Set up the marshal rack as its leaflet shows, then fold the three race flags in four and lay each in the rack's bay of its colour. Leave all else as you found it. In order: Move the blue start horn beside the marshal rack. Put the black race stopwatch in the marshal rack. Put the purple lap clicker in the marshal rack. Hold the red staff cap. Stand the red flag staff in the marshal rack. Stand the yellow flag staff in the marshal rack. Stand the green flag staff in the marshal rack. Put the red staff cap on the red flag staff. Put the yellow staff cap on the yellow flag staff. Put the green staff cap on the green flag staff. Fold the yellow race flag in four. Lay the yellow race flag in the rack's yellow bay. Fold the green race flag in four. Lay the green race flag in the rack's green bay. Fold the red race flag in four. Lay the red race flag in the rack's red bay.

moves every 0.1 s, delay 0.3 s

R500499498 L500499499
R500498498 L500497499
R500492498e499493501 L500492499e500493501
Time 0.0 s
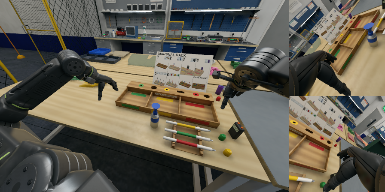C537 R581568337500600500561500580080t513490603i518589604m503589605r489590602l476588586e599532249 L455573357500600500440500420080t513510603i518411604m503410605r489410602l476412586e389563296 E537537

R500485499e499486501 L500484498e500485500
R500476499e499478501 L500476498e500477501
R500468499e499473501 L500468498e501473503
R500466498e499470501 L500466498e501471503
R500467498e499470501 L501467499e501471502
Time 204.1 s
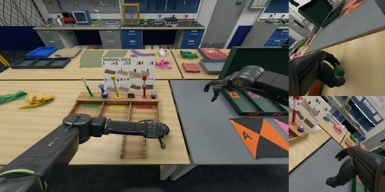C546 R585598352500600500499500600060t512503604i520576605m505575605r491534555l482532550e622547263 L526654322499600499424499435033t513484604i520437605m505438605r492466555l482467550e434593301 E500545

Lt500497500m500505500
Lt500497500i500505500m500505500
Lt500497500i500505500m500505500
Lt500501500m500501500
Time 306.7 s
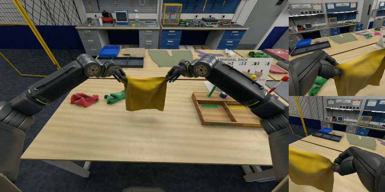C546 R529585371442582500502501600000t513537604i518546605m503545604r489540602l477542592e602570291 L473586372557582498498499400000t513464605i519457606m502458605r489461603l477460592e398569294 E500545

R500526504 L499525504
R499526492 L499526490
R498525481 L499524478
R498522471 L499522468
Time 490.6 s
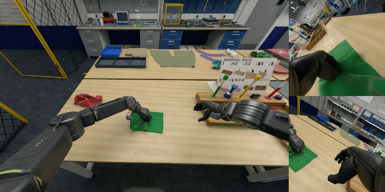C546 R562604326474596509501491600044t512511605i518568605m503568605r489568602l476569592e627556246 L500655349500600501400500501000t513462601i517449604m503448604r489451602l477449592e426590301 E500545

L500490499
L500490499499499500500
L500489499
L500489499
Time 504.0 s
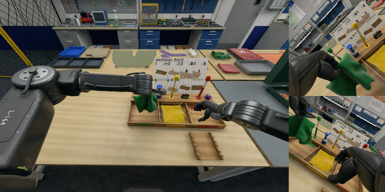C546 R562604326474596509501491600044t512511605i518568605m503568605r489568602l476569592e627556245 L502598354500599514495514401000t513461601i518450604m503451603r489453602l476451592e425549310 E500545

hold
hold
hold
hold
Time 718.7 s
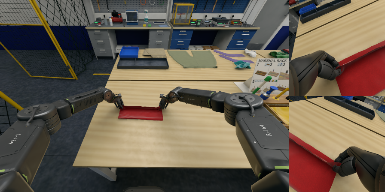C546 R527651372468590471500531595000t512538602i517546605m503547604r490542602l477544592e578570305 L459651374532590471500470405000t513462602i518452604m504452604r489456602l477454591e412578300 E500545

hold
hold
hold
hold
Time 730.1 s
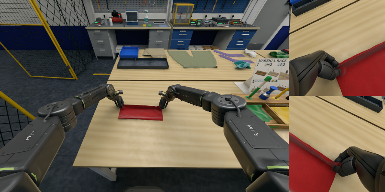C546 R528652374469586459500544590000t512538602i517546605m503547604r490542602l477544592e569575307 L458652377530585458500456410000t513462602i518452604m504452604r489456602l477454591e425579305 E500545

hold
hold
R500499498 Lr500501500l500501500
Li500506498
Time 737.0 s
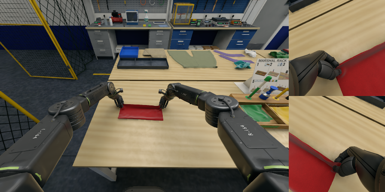C546 R528652375469584455500547588000t512538602i517546605m503547604r490542602l477544592e566575308 L458652378530584455500453412000t514462603i518452605m504453605r489457602l476456591e430579306 E500545

R500500503
R499500502
hold
hold
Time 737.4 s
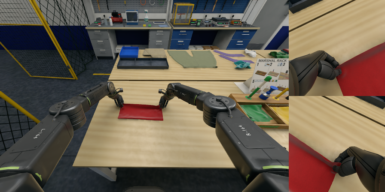C546 R528652376469584455500547588000t512538602i517546605m503547604r490542602l477544592e562576308 L458652379531585456500454411000t514462603i518452605m504453605r489457602l476456591e430579306 E500545

R500499498
hold
hold
hold
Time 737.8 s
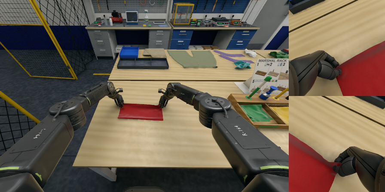C546 R527652377469584455500547588000t512538602i517546605m503547604r490542602l477544592e560577308 L458652379531585457500454411000t514462603i518452605m504453605r489457602l476456591e430579306 E500545

hold
R500499497500500501500t502505498 Lt500494497l500499500
Rt502500500i500498499m500501500r500503500l500503500 Lt500499499i499503499m500499500r500497500l500496501
Rt501492502i500504500m500504501r500507500l500507500 Lt499507501i500497500m500496500r500492500l500493501
Rt501487502i500507500m500507501r500512500l500509500 Lt499512501i500494500m500493500r501493499l500491500
Rt501487502i500508501l500506500 Lt499513502i500493501r500492500l500494500
Rt500492501l500506500 Lt500508501i500495500l500494500
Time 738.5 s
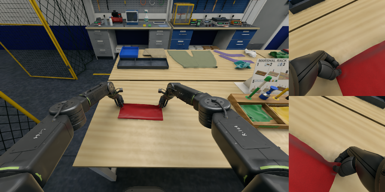C546 R527653377469584455500547588000t512537602i518547605m503548604r490544602l477545592e560577308 L458652379531585457500454411000t513463603i518453605m504452605r489455602l476454592e430579306 E500545

Ri500502500 Li500498500
Lr500498500
hold
hold
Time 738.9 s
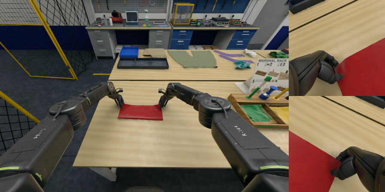C546 R527653377469584455500547588017t513525605i518554606m503554605r490554602l477554592e560577308 L458652379531585457500454411016t512475604i518446605m504446605r489447602l476445592e430579306 E500545

R501497500501500500500l500501500 L500499499501500500500t500501500
R502496502503500499500t500499500i500502500m500501500r500501500l500502500 L499499501503500500500t500502500i500499500m500499500r500499500l500498500
R504495504504500499500 L498499503504500500500
R506495504506500499500i500501500r500501500 L495499504506500501500t500501500
R510495504506500500500 L490498504506500501500
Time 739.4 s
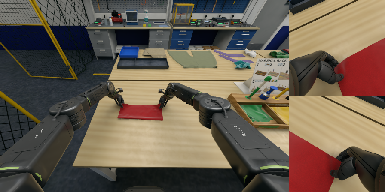C546 R528652378469584456500546589018t513524605i517554605m503554605r490555602l477557592e560577308 L458652379531585457500455411018t513476604i518446605m504446605r490445602l476443592e431579306 E500545

R514496503506500500500 L485497504506500500500
R519496502506501500500 L480496503505500500500
R522496500506501500500t500497500i500502500m500503500r500503500l500503500 L479495501505501500500t500503500i500497500m500497500r500497500l500497500
R522493498507501501500t500495500i500505500m500506500r500505500l500505500 L479490499507504502500t500505500i500495500m500495500r500495500l500495500
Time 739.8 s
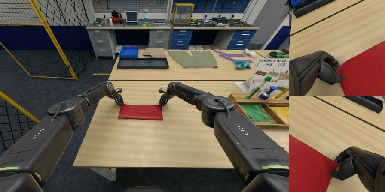C546 R530651380469587461500541591019t513523605i518555605m503555605r490556602l477558592e564576308 L455652382530588462500461408019t513477604i518445605m503445605r490444602l476442592e428580306 E500545

R521488496508500501500t500495500r500505500 L483483496510507503500i500495500r500495500e464487491
R518473491510500502500 L486469492513510504500e452479487
R516457485511500502500i500502500 L490458488515513505500t500502500i500498500m500498500r500498500l501498500
R515449479511501503500t500494500i500506500m500506500r500506500l500506500 L493456485515515505500t500507500i500493500m500493500r500493500l501493500
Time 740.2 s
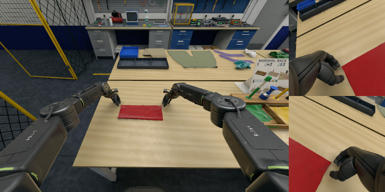C546 R537650380469589468501534594028t513519605i518559605m503560605r489560602l477562592e573574306 L449649383528590468497467406027t512481604i518441605m503441605r489440602l476438592e421578304 E500545

R514449475509501504500t500493500i500507500m500507500r500507500l500507500e550460478 L496462485514516504500t500507500i500493500m500493500
R514454473507501504500e543467477 L499472487511518503500
R514457472505500504500 L502481489508520502500
R514459470504500503500 L504486491506521501500
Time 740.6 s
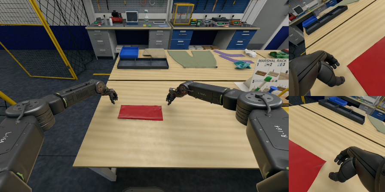C546 R542637376467592479501522597038t512514605i518565605m503565605r489565602l477567592e591563301 L446638380519596480484483403039t512486604i518435605m503435605r489434602l477432592e405571299 E500545

R515458467503500503500 L505488490505522501500
R516459463503500503500 L507489490505522501500
R517461461503500503500 L509489489505522501500
R517464458503500503500 L512491489505522501500
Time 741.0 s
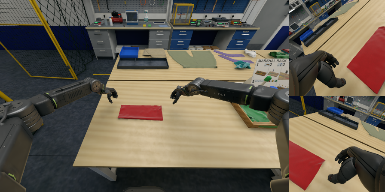C546 R546623367463592485501516599043t512511605i518567605m503568605r489568602l477569592e603554292 L446632377513598484463490408043t512489604i518433605m503433605r489432602l477430592e400569296 E500545

R516466455503500503500 L514492488505522501500
R516469452502500503500 L516493488505522502500
R515470452503500502500 L518493488505522502500
R512476458502500502500 L521494488505522502500e505500503
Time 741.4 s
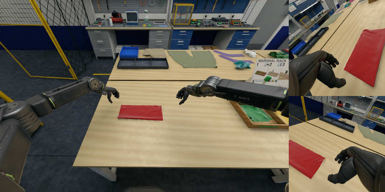C546 R551612355460591489501512599044t512511605i518567605m503568605r489568602l477569592e614550279 L449630374508599487442494419043t512489604i518433605m503433605r489432602l477430592e399570295 E500545

R509482466 L524494488505522501500e507500505
R505489479500499501500 L526495488505522501500e509500507
R503495489 L528497488505522501500
L531497488505521501500
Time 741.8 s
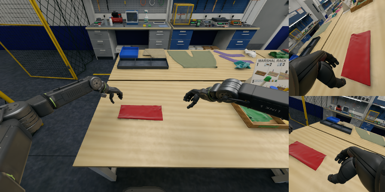C546 R556603341458590493501509600044t512511605i518567605m503568605r489568602l477569592e622550265 L456627370503600492422497437043t512489604i518433605m503433605r489432602l477430592e400570296 E500545

R500499498500500500500 L533498488505521501500
L530498490504518501500
L524498491503514501500
L516499494502508500500
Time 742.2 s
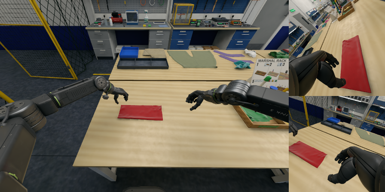C546 R556602339458590492501509600044t512511605i518567605m503568605r489568602l477569592e623550262 L465627367500600497411499454043t512489604i518433605m503433605r489432602l477430592e403570298 E500545

L508499496501504500500
hold
L500499499
hold
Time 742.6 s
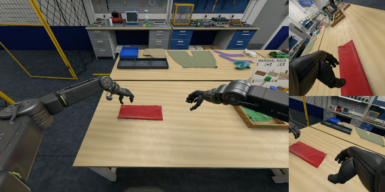C546 R556602339458590492501509600044t512511605i518567605m503568605r489568602l477569592e623550262 L471627365499600500406499466043t512489604i518433605m503433605r489432602l477430592e406571300 E500545

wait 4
R499500500 L499500500
hold
L499500500
hold
hold
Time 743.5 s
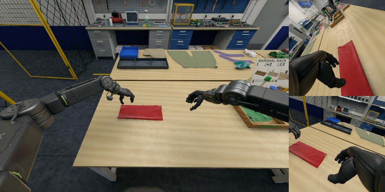C546 R556602339458590492501509600044t512511605i518567605m503568605r489568602l477569592e623550262 L471627365499600500406499466043t512489604i518433605m503433605r489432602l477430592e406571300 E500545

hold
L508505499500504500500
L517512500500508500500
L528520501500514500500
R499500499 L534526502501519500500
L535529502501522500500
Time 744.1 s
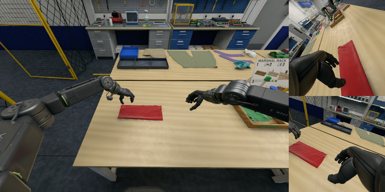C546 R556602339458590492501509600044t512511605i518567605m503568605r489568602l477569592e623550262 L472628365499600500405499468043t512489604i518433605m503433605r489432602l477430592e408572301 E500545

L532530502501522500500
L527529501500518499500
L521529501500512499500
L516528500500508500500
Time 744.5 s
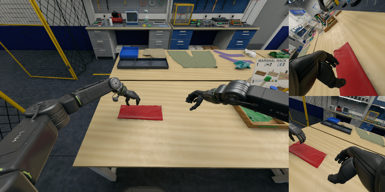C546 R556602339458590492501509600044t512511605i518567605m503568605r489568602l477569592e623550262 L482636366499600500401499487043t512489604i518433605m503433605r489432602l477430592e422578305 E500545

L511526500501505500500
L507522498
L504516498501502500500
L501510498
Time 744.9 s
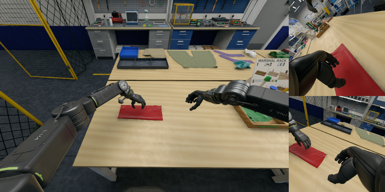C546 R556602339458590492501509600044t512511605i518567605m503568605r489568602l477569592e623550262 L489645367500600500400500502043t512489604i518433605m503433605r489432602l477430592e436583306 E500545

hold
hold
hold
hold
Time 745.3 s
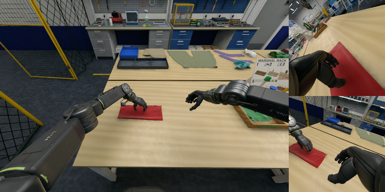C546 R556602339458590492501509600044t512511605i518567605m503568605r489568602l477569592e623550262 L490651367500600500400500504043t512489604i518433605m503433605r489432602l477430592e440584306 E500545

L499499498
L499501498
L499503498
L499504498
L500505498
L499505498
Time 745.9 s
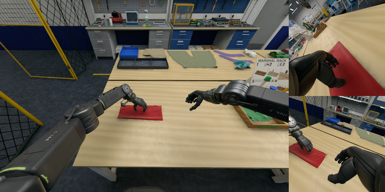C546 R556602339458590492501509600044t512511605i518567605m503568605r489568602l477569592e623550262 L491651367500600500400500504043t512489604i518433605m503433605r489432602l477430592e441585306 E500545

L499506498
L499506498
L499506498
L499506497
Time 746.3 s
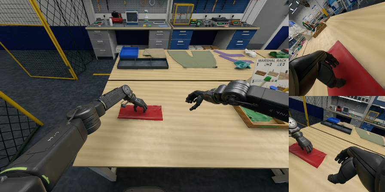C546 R556602339458590492501509600044t512511605i518567605m503568605r489568602l477569592e623550262 L491653367500600500400500504043t512489604i518433605m503433605r489432602l477430592e443585306 E500545

L499505497
L500504498
L499499498
hold
